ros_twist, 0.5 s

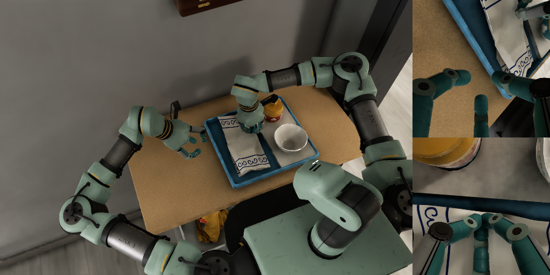R 504 -88 41, 1 -16 -99, -90 42 -8, 0, tips 0 -6 148, 5 3 149, -5 3 149. L 474 123 115, -1 -57 -82, 0 -82 57, 29, tips 0 23 146, 20 -11 147, -19 -11 146. Base. Camera -74 246 1006, 53 -15 -84, -34 -94 -5

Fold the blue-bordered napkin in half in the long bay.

right_twist: {linear: {x: -0.055, y: 0.014, z: 0.034}, angular: {x: 0.04, y: 0.00, z: -0.15}}
right_gripper: {position: 0.011}
right_thumb: {thumb_x: 0.000, thumb_y: -0.014, thumb_z: 0.008}
right_index: {index_x: 0.020, index_y: 0.012, index_z: 0.013}
right_middle: {middle_x: -0.020, middle_y: 0.012, middle_z: 0.014}
left_twist: {linear: {x: 0.000, y: 0.000, z: 0.000}, angular: {x: 0.00, y: 0.00, z: 0.00}}
left_gripper: {position: 0.030}
left_thumb: {thumb_x: 0.000, thumb_y: 0.000, thumb_z: 0.000}
left_index: {index_x: 0.000, index_y: 0.000, index_z: 0.000}
left_middle: {middle_x: 0.000, middle_y: 0.000, middle_z: 0.000}
cmd_vel: {linear: {x: 0.000, y: 0.000}, angular: {z: 0.000}}
